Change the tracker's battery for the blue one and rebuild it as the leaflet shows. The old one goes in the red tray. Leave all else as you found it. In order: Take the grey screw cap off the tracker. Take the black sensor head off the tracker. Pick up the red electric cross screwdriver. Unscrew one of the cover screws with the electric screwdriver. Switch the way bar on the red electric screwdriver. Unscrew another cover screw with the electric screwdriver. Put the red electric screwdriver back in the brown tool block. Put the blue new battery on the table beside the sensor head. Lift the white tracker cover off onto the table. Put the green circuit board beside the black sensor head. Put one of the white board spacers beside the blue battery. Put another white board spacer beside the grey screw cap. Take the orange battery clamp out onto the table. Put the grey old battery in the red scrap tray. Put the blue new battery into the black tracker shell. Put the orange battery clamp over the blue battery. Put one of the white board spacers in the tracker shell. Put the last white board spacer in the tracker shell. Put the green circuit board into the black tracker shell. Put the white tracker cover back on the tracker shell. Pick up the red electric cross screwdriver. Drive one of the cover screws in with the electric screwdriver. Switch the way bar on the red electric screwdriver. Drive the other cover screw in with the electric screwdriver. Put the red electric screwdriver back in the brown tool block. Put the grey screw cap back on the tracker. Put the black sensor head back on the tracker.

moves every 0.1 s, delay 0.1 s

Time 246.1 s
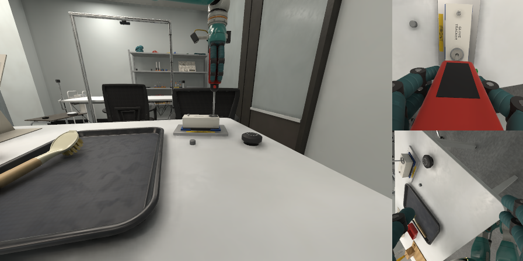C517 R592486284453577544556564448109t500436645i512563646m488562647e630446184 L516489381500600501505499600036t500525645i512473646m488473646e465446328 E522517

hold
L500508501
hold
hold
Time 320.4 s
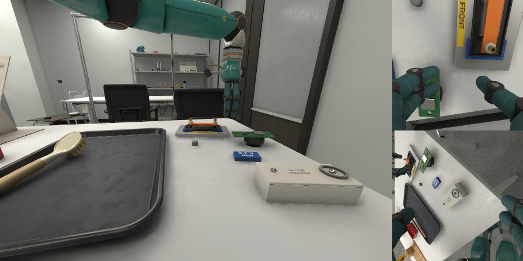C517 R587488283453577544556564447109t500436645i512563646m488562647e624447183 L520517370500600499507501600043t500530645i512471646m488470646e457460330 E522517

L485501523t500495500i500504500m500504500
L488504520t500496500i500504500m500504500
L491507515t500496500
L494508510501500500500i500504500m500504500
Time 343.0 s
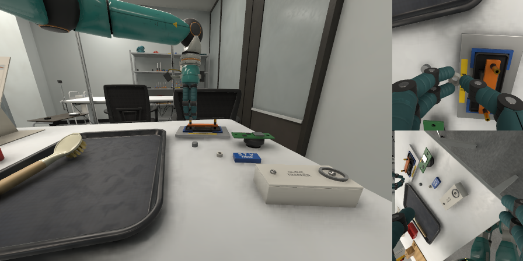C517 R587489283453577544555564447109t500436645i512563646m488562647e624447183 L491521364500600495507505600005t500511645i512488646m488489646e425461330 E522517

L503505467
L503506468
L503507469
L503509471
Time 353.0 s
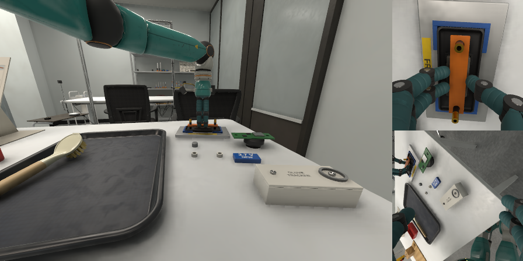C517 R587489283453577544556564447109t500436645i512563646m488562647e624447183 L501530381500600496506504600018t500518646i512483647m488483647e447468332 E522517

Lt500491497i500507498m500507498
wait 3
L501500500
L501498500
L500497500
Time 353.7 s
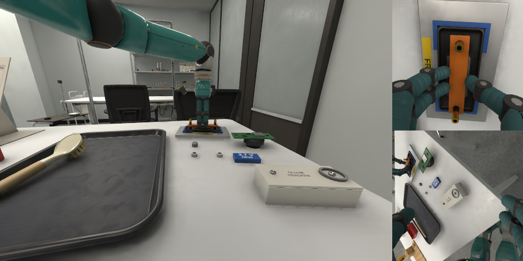C517 R587489283453577544556564447109t500436645i512563646m488562647e624447183 L501530381500600495506505600017t500518646i512483647m488483647e448468332 E522517

L500497500
L500496500
L500496500
L500496500
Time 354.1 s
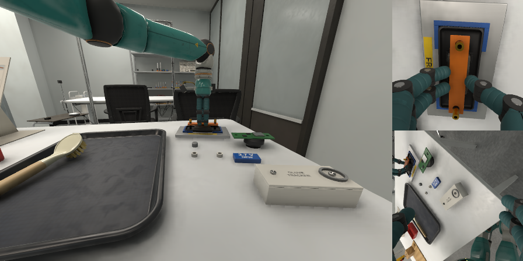C517 R587489283453577544556564447109t500436645i512563646m488562647e624447183 L501528381500600496506504600017t500518646i512483647m488483647e447467332 E522517

L500497500
hold
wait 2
L500499500
L500497500
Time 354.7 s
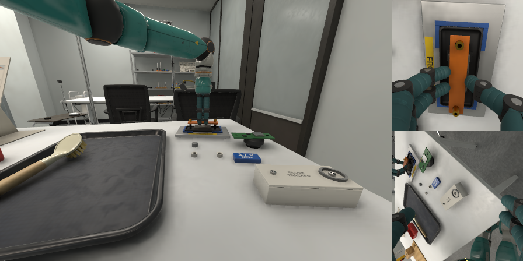C517 R587489283453577544556564447109t500436645i512563646m488562647e624447183 L501528381500600496506504600017t500518646i512483647m488483647e447467332 E522517

L500496500
L500495500
L500495500
L500495500
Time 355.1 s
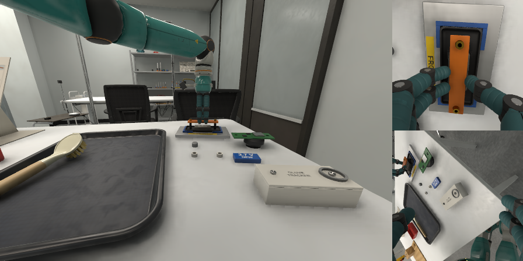C517 R587489283453577544556564447109t500436645i512563646m488562647e624447183 L501526381500600495506505600017t500518646i512483647m488483647e447466332 E522517

L500495500
L500494500
L500494500
L500494500
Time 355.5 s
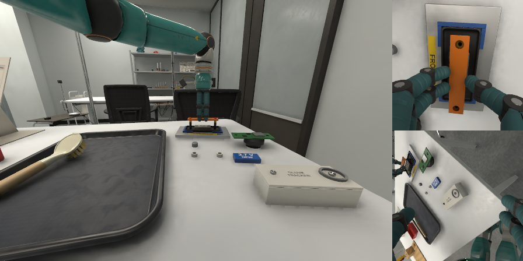C517 R587489283453577544556564447109t500436645i512563646m488562647e624447183 L501523381500600496506504600017t500518646i512483647m488483647e447464332 E522517

L500496500
hold
L500500500
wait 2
L500499496
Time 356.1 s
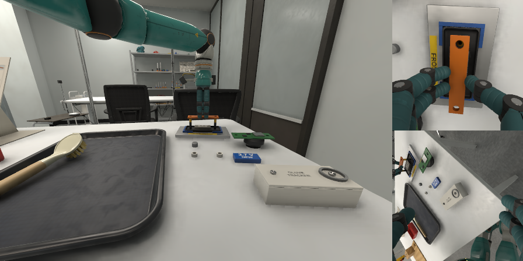C517 R587489283453577544556564447109t500436645i512563646m488562647e624447183 L501522381500600495506504600017t500518646i512483647m488483647e447464332 E522517

L500497492
L500496487
L501496482
L501498478499500500500
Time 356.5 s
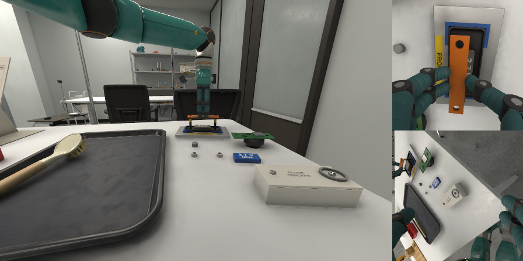C517 R587489283453577544555564447109t500436645i512563646m488562647e624447183 L501521377500600496506504600017t500517646i512483647m488483647e443463332 E522517

L502499474
L501501472
L501502472
L501503473e488497499
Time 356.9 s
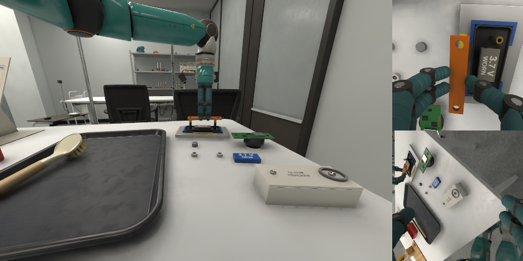C517 R587489282453577544555564447109t500436645i512563646m488562647e624447183 L502521365500600495506505600017t500517646i512483647m488483647e436463332 E522517

L500503473
L500503473
L499504473
L500503473
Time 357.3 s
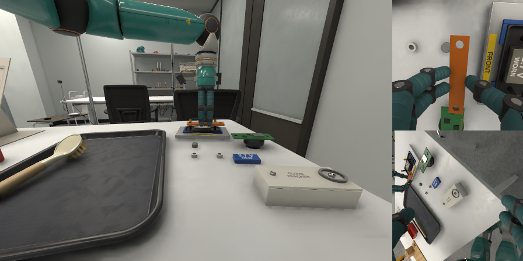C517 R587489282453577544555564447109t500436645i512563646m488562647e623447182 L502523353500600495506505600017t500517646i512483647m488483647e431463331 E522517

L500503473
L500506475
L499509476
L499513480
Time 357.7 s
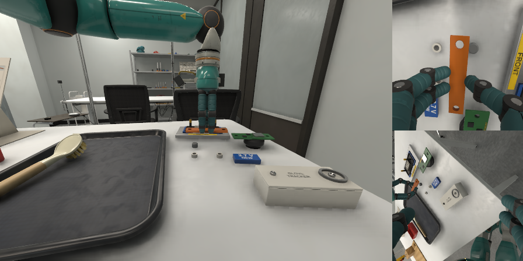C517 R587489282453577544555564447109t500436645i512563646m488562647e624447182 L502525342500600495506505600017t500517646i512483647m488483647e428464331 E522517

L500515484
L500515488
L500513493
L501509496
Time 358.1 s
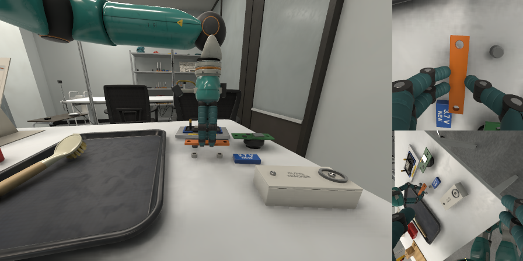C517 R587489282453577544556564447109t500436645i512563646m488562647e624447182 L501531335500600495506505600017t500517646i512483647m488483647e427467331 E522517

L501506498
hold
L500501500
hold
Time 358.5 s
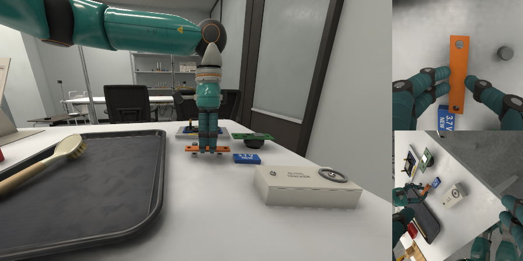C517 R587489282453577544556564447109t500436645i512563646m488562647e624447182 L502533335500600495506505600017t500517646i512483647m488483647e428467331 E522517

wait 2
L500501500
L500502500
L500503500
hold
L500502500
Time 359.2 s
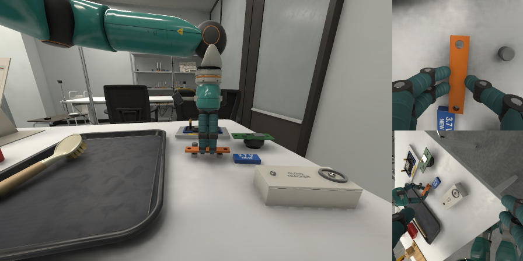C517 R587489282453577544556564447109t500436645i512563646m488562647e624447182 L502534335500600495506505600017t500517646i512483647m488483647e428468331 E522517

L500502500
L500502500
hold
L500502500
